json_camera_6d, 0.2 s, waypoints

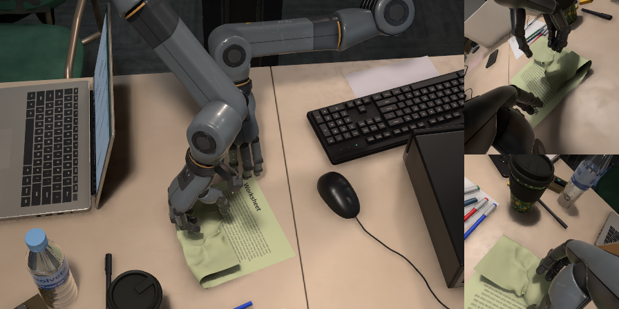R -45 115 1318, 38 49 78, -88 45 15, 46, tips 16 15 124, 26 78 125, 6 78 125, -15 78 121. L 1 -9 1446, -3 48 88, -26 -85 46, 96, tips 17 13 122, 29 -106 123, 6 -107 124, -18 -107 121. Camera 1202, 0 -59 -81
{"right": {"position": [-0.045, 0.115, 1.318], "rotation": [0.279, 0.746, -0.605, -0.881, 0.449, 0.147], "gripper": 0.046, "thumb": [0.016, 0.015, 0.124], "index": [0.026, 0.078, 0.125], "middle": [0.006, 0.078, 0.125], "ring": [-0.015, 0.078, 0.121]}, "left": {"position": [0.001, -0.009, 1.446], "rotation": [-0.965, 0.213, -0.154, -0.261, -0.851, 0.455], "gripper": 0.096, "thumb": [0.017, 0.013, 0.122], "index": [0.029, -0.106, 0.123], "middle": [0.006, -0.107, 0.124], "ring": [-0.018, -0.107, 0.121]}}

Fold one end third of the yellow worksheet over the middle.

{"right": {"position": [-0.057, 0.097, 1.329], "rotation": [0.258, 0.746, -0.614, -0.879, 0.445, 0.170], "gripper": 0.046, "thumb": [0.017, 0.015, 0.124], "index": [0.026, 0.078, 0.125], "middle": [0.006, 0.078, 0.125], "ring": [-0.015, 0.079, 0.122]}, "left": {"position": [0.013, 0.003, 1.446], "rotation": [-0.965, 0.216, -0.150, -0.261, -0.852, 0.453], "gripper": 0.096, "thumb": [0.017, 0.014, 0.121], "index": [0.029, -0.107, 0.124], "middle": [0.006, -0.107, 0.124], "ring": [-0.018, -0.107, 0.121]}}
